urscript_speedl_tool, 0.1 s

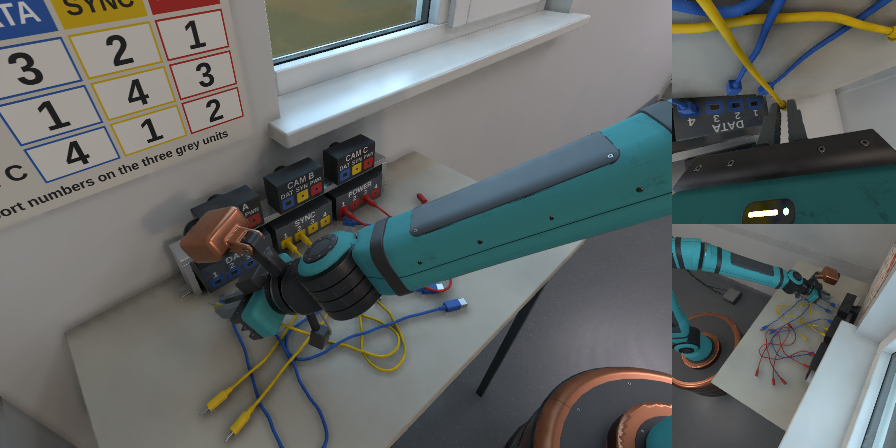R -178 456 329, -79 58 22, -27 0 -96, 11. Camera 506, -2 66 75, 100 3 0

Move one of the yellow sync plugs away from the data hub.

speedl(in_tool([0.005, 0.032, 0.013, -0.10, 0.05, -0.08]), a=5)
rq_move(255)
